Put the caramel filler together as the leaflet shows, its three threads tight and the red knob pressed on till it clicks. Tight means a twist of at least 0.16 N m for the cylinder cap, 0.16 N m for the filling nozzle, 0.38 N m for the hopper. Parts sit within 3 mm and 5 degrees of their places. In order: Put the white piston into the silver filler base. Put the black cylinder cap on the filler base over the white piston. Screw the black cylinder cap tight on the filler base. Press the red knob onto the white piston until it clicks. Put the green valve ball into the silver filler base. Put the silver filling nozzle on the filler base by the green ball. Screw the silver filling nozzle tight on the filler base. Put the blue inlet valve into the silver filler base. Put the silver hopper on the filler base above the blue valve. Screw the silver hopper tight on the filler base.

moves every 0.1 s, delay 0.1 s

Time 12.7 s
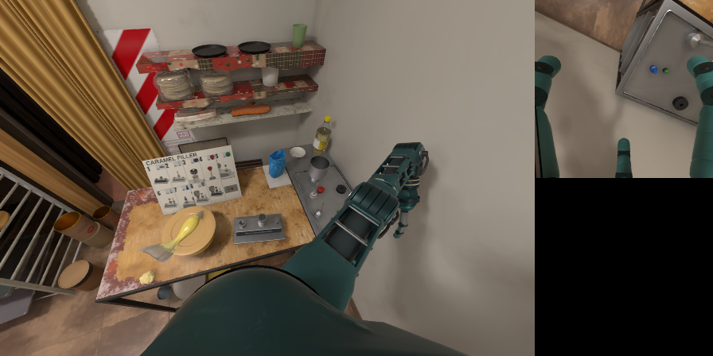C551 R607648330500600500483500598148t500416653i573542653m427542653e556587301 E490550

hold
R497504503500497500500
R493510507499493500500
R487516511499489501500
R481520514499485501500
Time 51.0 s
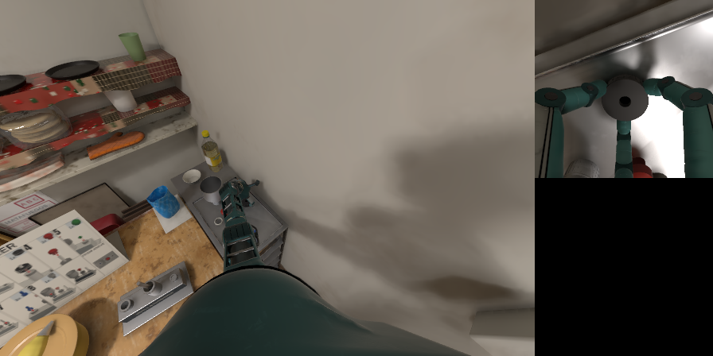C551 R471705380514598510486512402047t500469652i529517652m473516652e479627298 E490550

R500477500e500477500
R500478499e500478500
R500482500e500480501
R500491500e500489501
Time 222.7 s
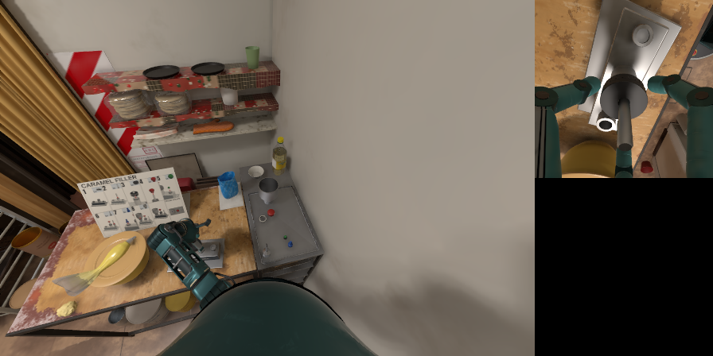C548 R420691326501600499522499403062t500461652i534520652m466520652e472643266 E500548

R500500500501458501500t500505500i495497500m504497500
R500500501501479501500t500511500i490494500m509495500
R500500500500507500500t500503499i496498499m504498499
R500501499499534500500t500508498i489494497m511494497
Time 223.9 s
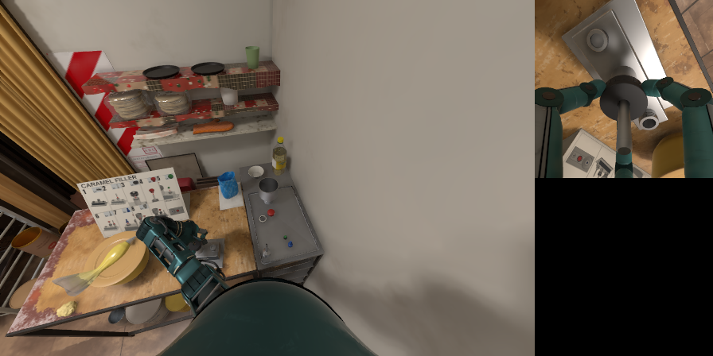C548 R421691326500600501411500454047t500468652i527516652m473516651e457631276 E500548

R500500499499492500500i501500500m499500500
R500500499499466501500t500499500i501501500m499501500
R500500499500450500500t500499500i501501500m498501500
R501500500500446500500t500498500i502501500m498501500
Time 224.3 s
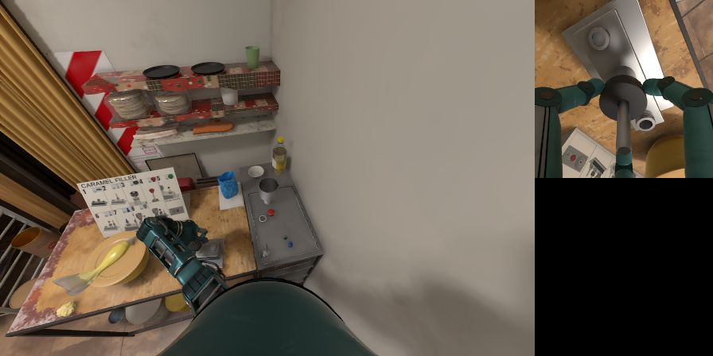C548 R420691326500600500436500424052t500465652i529517652m471517652e461636272 E500548

R501500500500446500500t500497500i503502500m497502500
R501500500501446500500
R501500500501446501500t500498500i503502500m497501500
R501500500500446501500
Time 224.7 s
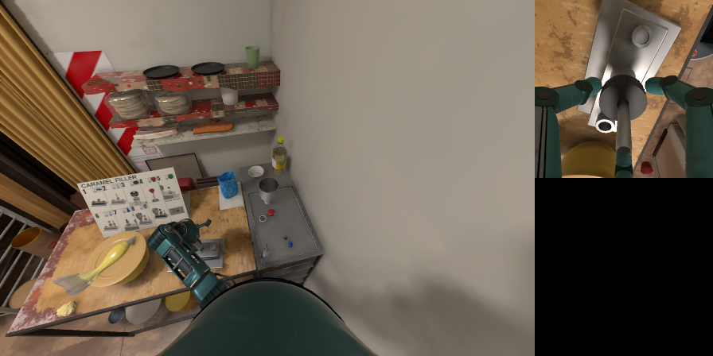C548 R421691326500600500512500401058t500462652i532519652m468519652e473643266 E500548

R500500501500458501500t500505500i496498500m504498500
R500500501501479501500t500510500i493496500m508495500
R501500500500506500500t500501500i497498500m502499500
R500501499499534500500t500507498i490494497m509495497
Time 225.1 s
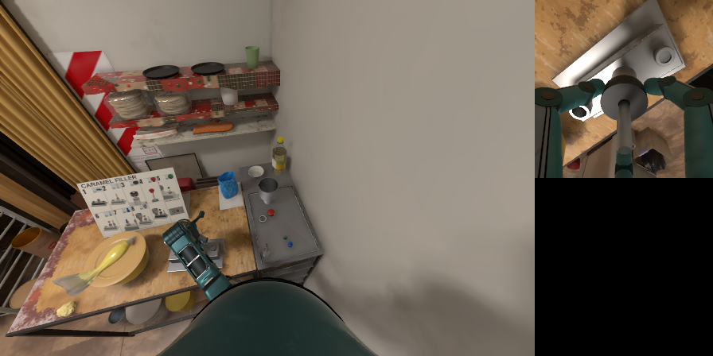C548 R421691326500600500543500410051t500466653i530517653m471517652e476644265 E500548

R500501499499550500500t500514495i482489493m518490493
R500499500500555500500t500519493i479488490m522487490
R500499500500556499500i480488491m520488491
R500499500500555499500
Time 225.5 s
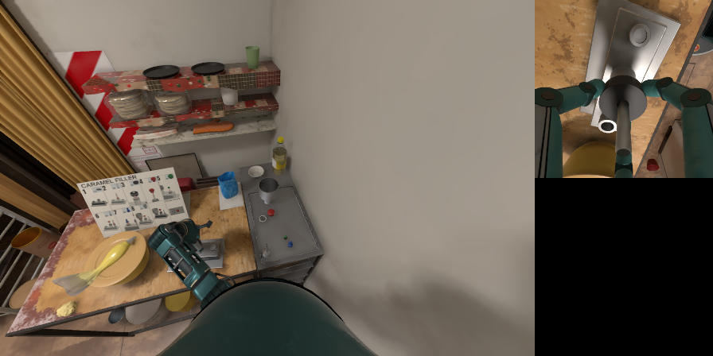C548 R421692326499600499466499406047t500468652i527515651m473516651e467640268 E500548

R500499500500555499500
R500499500500555499500
R500499500500542499500t500509497i490494496m510494496
R500499500500519500500t500499500i499500500m501500500
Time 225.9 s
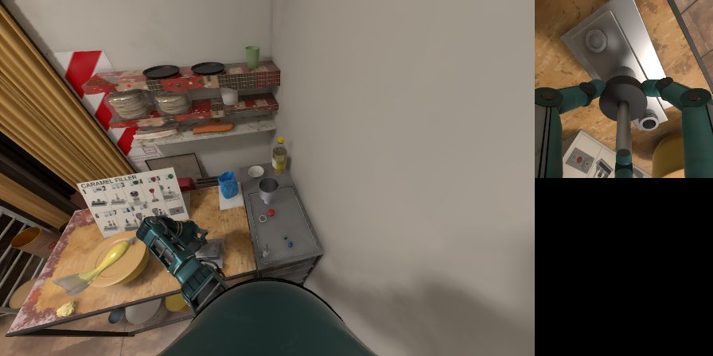C548 R421692326500600500411500455047t500467652i527516651m473516651e457631276 E500548

R501499500500504500500i501500500m499500500
Rt500499500i501501500m499501500
Rt500498500i501501500m499501500
R500500500t500497500i502501500m498501500
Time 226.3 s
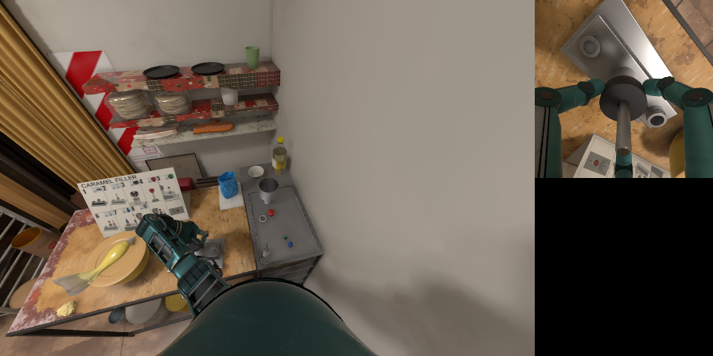C548 R421691326500600500409500458052t500465652i529517652m470517652e456631277 E500548

Rt500497500i502501500m498501500
hold
R499500500500488500500t500499500i503502500m498501500
R499500500500466500500t500499500
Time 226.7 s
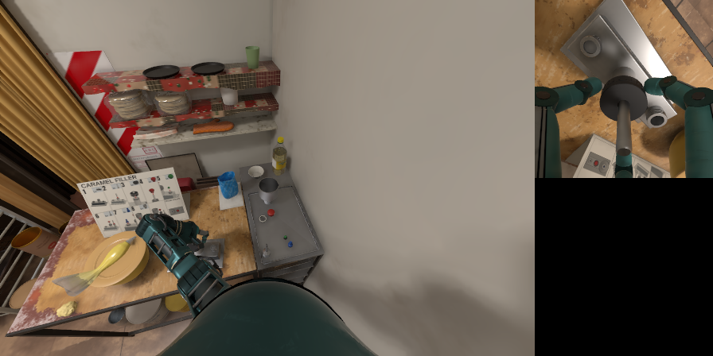C548 R421691326500600500412500452057t500462652i531518652m468518652e457632276 E500548

R500500500500451500500m498501501
R501499499500446500500t500499501
R501499500500446501500i501501501
R500500500500446501500
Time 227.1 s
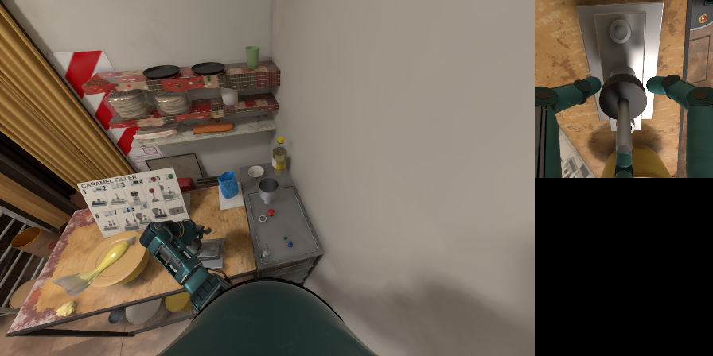C548 R420691326500600499472499404061t500461653i533519652m466519653e467640269 E500548

R500500500501446500500
R501500500501447500500
R500500500500459501500t500506500i495497500m505497500
R500501501500479501500i490494500m509495500
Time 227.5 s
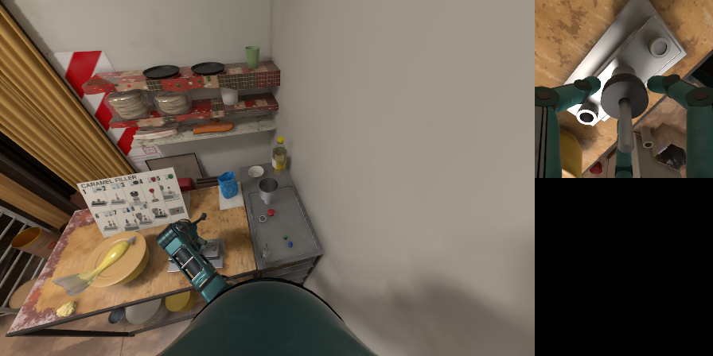C548 R420691326500600500544500410059t500462653i533519653m467519653e475644265 E500548

R501501500500506500500t500506500i495497500m505497500
R501501499500533500500t500506500i500500499m505497500
R499501499500550500500t500505498i494497497m505497498
R499501500500555500500t500512495i485491494m514492494
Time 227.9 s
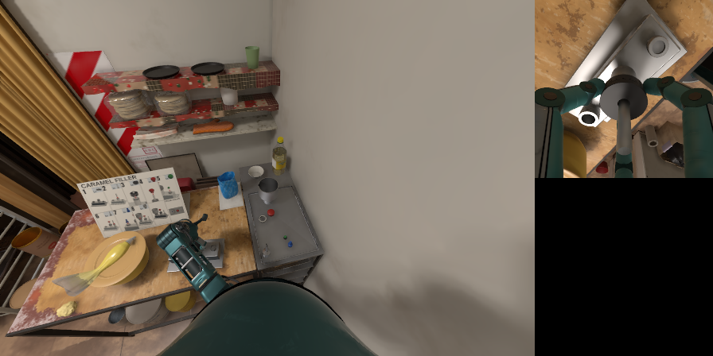C548 R420691326500600500508500400049t500467653i530517652m473516653e472643266 E500548

R500500500500555500500t500519493i476486490m521488490
R500500500500555500500t500520492i475486489m522487489
R500499500500555499500
R500499500499555499500t500519493
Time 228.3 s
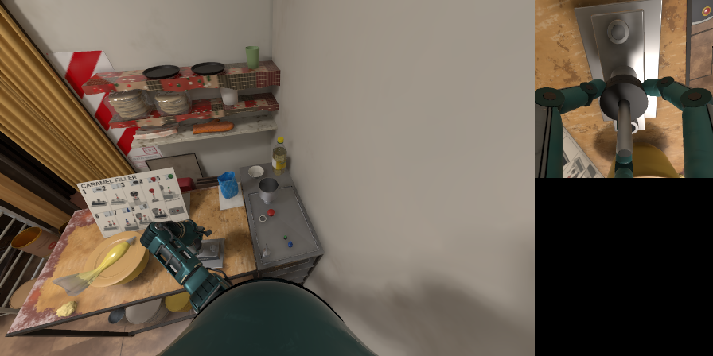C548 R420692326499600501431500427046t500468652i528516652m474515652e461636272 E500548

R500499500499542499500t500510497i488493496m511493496
R500499499500520499500t500499500i500500501m500500501
R500499499500492500500i501500500m499500500
R500500498499466500500t500499500i501501500m499501500
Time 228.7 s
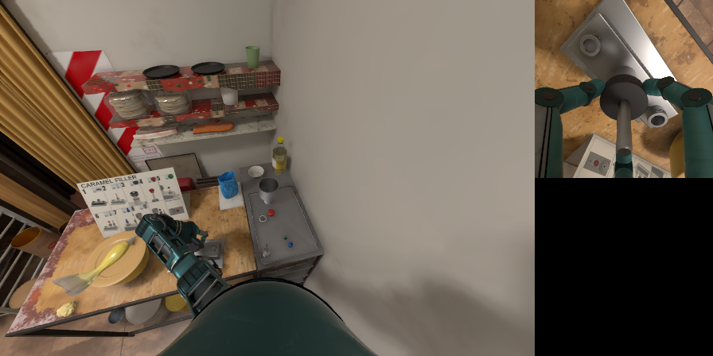C548 R420692326500600500416500446050t500466652i529517653m472516653e457632276 E500548

R500500498500451500500t500499499i501501499m498501499
R500499500500446500500t500498500i502501500
R500499501500445500500t500496500i504502500m494503500
R501500500500446501500t500496500
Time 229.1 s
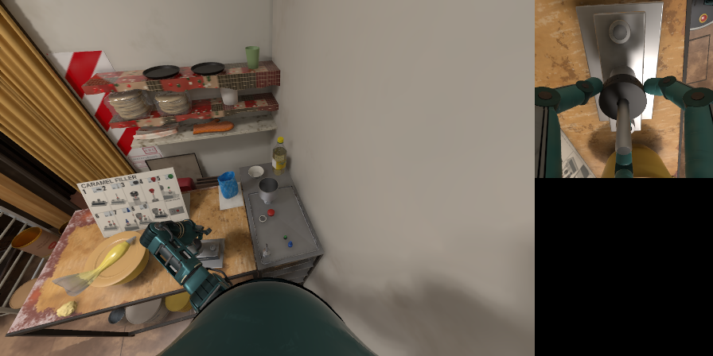C548 R420691326501600499471499404055t500463652i531518652m470517652e467640269 E500548

R501501499501446501500t500497500
R501500500501446501500t500499500i502501500
R501499500501458501500t500506500i495497500m505497500
R500500500500479501500t500512500i491495500m509495500
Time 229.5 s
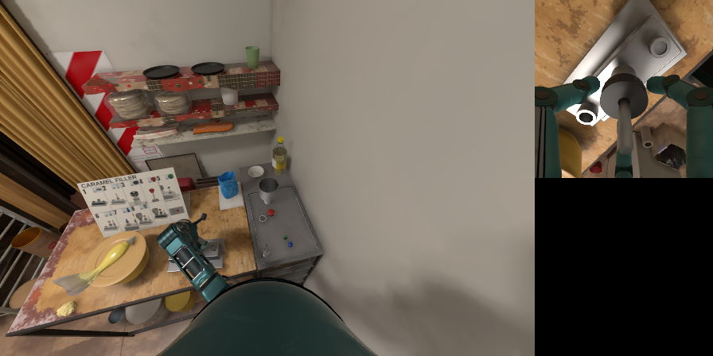C548 R420691326500600501547501412056t500463652i531518652m468518652e475644265 E500548

R500501500499506500500t500505499i494496499m506496499
R500501500499534500500t500509497i486492495m513493495
R500501499500550500500t500515494i478487490m520489491
R499501500500555500500t500518494i478487490m520489491
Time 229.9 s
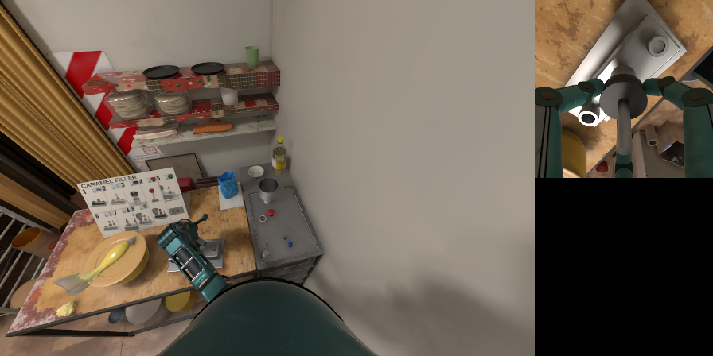C548 R420692325500600500507500400048t500466652i529516652m473515651e472643266 E500548

R499500500500555499500t500517494
R500500500500555499500
R500500499500555499500
R500500499500555500500i479487491m518489492
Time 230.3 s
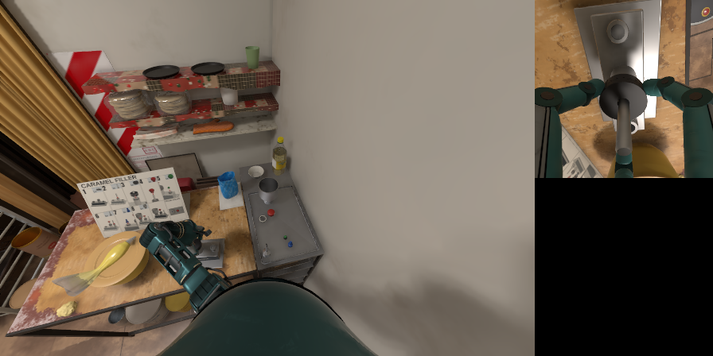C548 R420692326500600500431500427048t500466652i528516652m474515651e461636272 E500548

R501499499500542500500t500509497i489493496m509494496
R501499499499520499500t500501500i500500501m500500501
Rt500499500i501500500m499500500
Rt500498500i501501500m499501500
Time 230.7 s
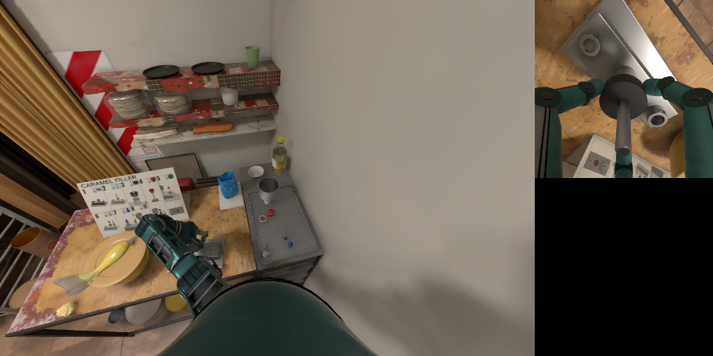C548 R421691326501600500409501459051t500465652i530517652m472516652e456630277 E500548

Ri501501499m499501499
Rt500498500i502501500m499501500
Rt500498500i503502500m499501500
R500500500500487501500i502501500m499501500
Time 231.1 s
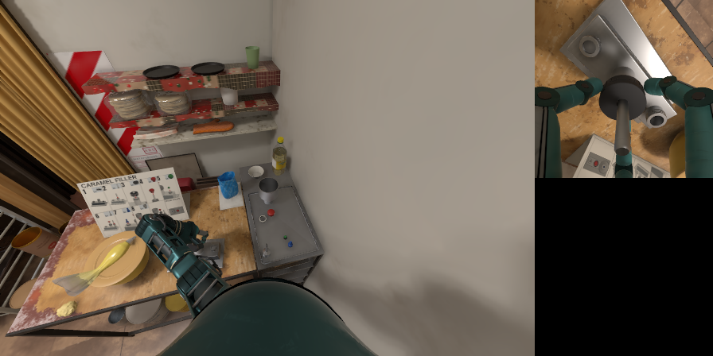C548 R421691326501600500409501458055t500463652i531518652m470517652e456630277 E500548

R499500501500466501500
R499500501500451500500i501501500m498501500
R500500500500446500500t500499500m497502500
R501500500501446501500
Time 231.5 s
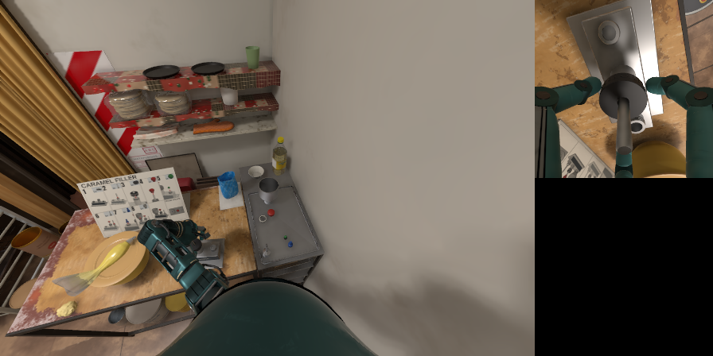C548 R420692326500600499453499412059t500462652i533519652m468518652e464638271 E500548

R501500501501447501500i501501501m498501501
R501500501500446500500
R501500500500446500500
R501500500501458501500t500505500i495497500m504497500
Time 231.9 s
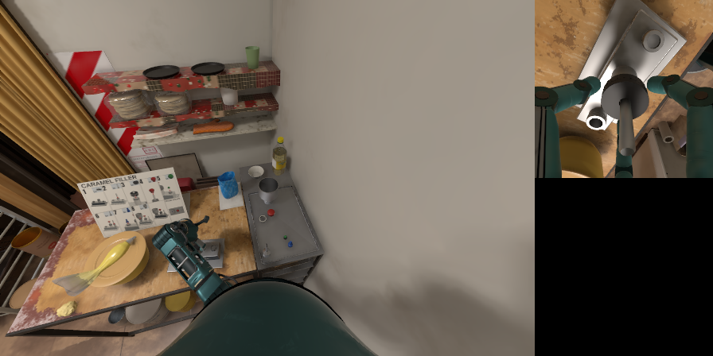C548 R420692326501600499532499405062t500461652i534520653m466520653e474644266 E500548

R501500500501479501500t500510501i491495500m509495500
R500500500500507500500t500502500i495497499m504497499
R500501499499534500500t500507498i489493496m511494496
R499501500500550500500t500513494i481489491m518489492
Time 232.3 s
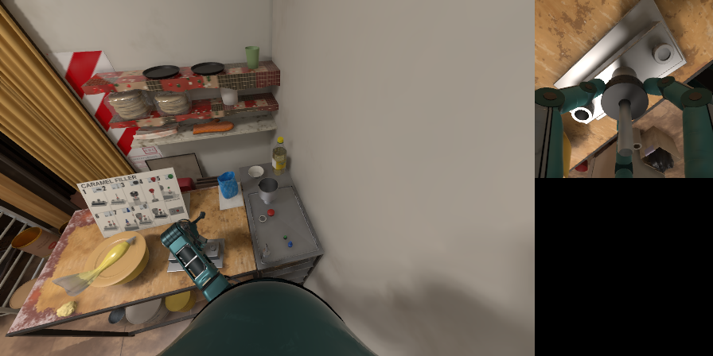C548 R420692326500600500528500404050t500466652i529517652m472516652e474644266 E500548

R498501500500555500500t500518493i478487489m521488490
R498500500500555500500i478487490m520488491
R498499500500556500500
R498499500500556499500i479487491
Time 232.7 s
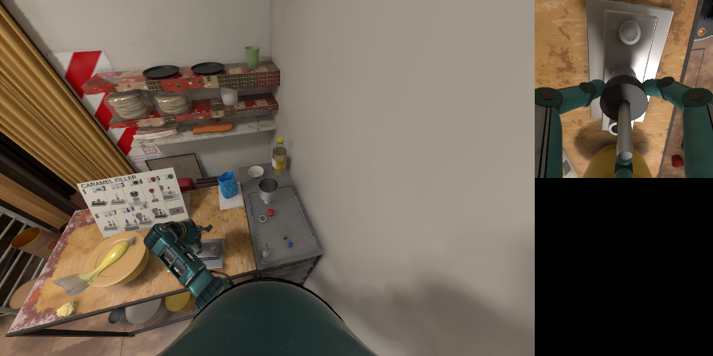C548 R420692326499600500448499414047t500468651i528516652m473516651e464638271 E500548

R498500500500556499500
R498499500500543499500t500508497i489493496m510494496
R499499500500520499500t500501500i499500500m500500501
R499499500500495500500t500499500i501500500m499500500
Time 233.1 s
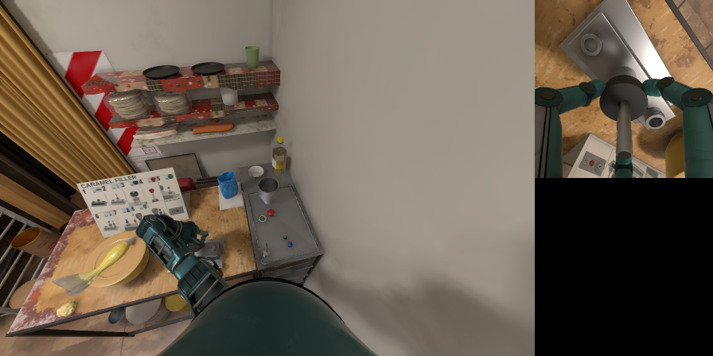C548 R420692326500600500410500457048t500467651i529516652m473516651e456631277 E500548

R499500500500472500500t500499500i501501500m499501500
R499500500500459500500t500498500i501501500m498501500
R500500500500455500500t500498500i502501500m497502500
R500500500500454500500t500498500i502501500
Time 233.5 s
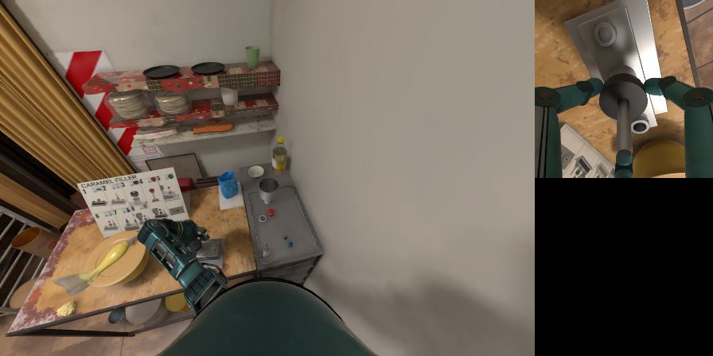C548 R420692326500600500451500413055t500464652i531518652m470517652e462637272 E500548

R501500501500455500500i502501500
R501500501501465500500t500504501i501500501m503498501
R501500500501482500500t500508501m503498501
R500501499500505500500t500504500
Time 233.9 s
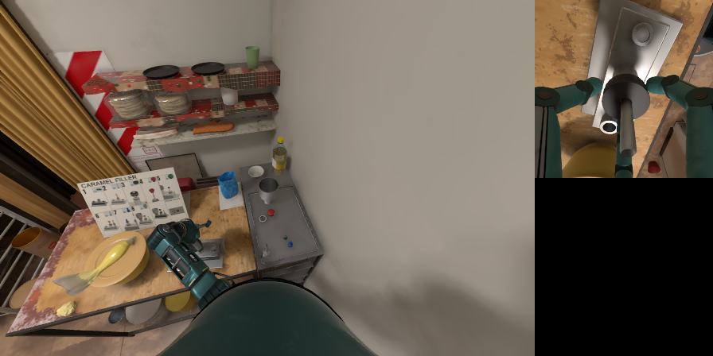C548 R420692326501600500491500400053t500467653i533519653m471517652e469642267 E500548

R500500499500528501500t500505500m504498500
R500500499500542500500t500505498i494496498m505497498
R501500500500546500500t500513496i485491495m514492495
R501500499500547500500t500520492i477487490m521488490
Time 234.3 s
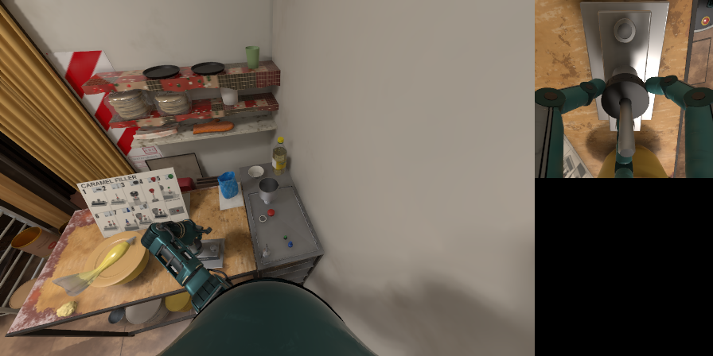C548 R420692326500600501441500419049t500468653i531518652m474515652e463637271 E500548

R501499499499547500500t500521492i477486490m521488490
R501499499499535499500t500510497i488493496m511494496
R500499498499516499500t500499500i501500500m499500500
R499499498499495500500t500498500i501501500m498501500
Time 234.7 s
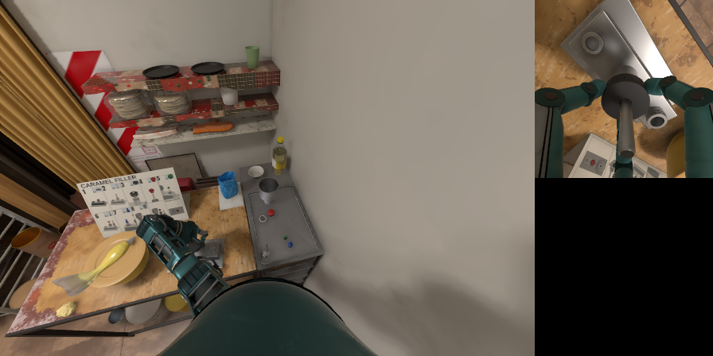C548 R421692326500600500410500457049t500467653i531518652m474515652e456631277 E500548

R499499498499476500500t500498500i502501500m498501500
R500499499500465500500t500498500i502501500m498501500
R500500500501462500500t500498500i503502500m498501500
R500500500500462500500t500495500i503502500m494503500
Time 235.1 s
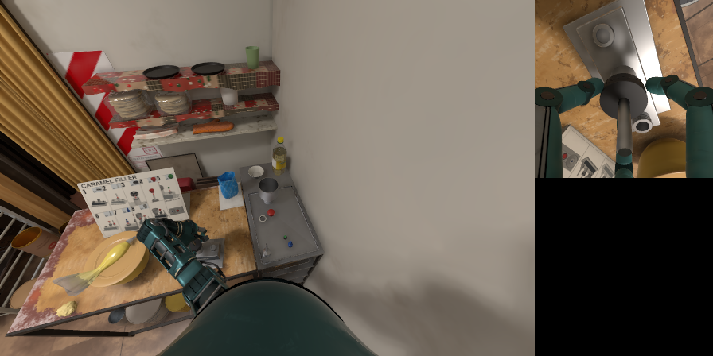C548 R420692326500600500437500422055t500464653i533519652m471516652e461636272 E500548

R500500500500462500500i502501500
R501500500500470501500t500506499i495497500m504498500
R501500500500485501500t500507499i490494500m504498500
R500500500501496500500t500505500
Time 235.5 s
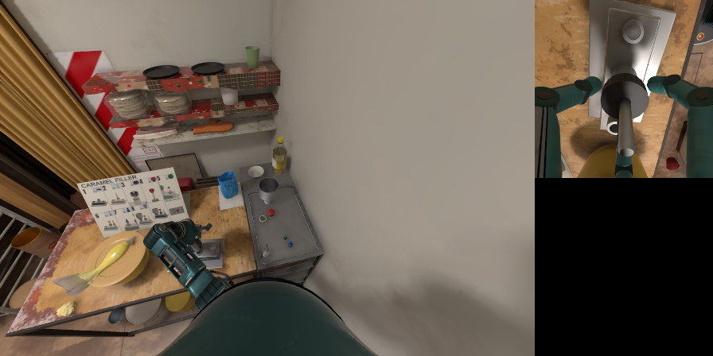C548 R420692326500600500475500403052t500466652i531518652m471517652e467640268 E500548

Rt500504500i499500500m504498500
R499500500500500500500t500499500
Rt500501499i498499499m501500500
Rt500508498i488493497m507496498
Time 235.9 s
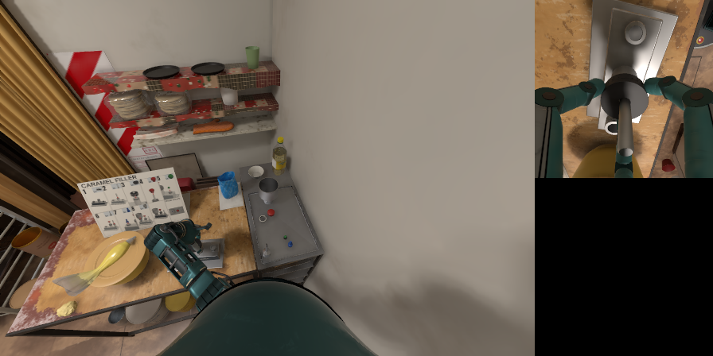C548 R420692326500600500475500403050t500466652i530518653m473516652e467640268 E500548

R500500500500509501500t500515495i479488492m516491493
R501500499500524501500t500520493i474485488m522487489
R501500499500535500500
R501500500500538499500i476486489
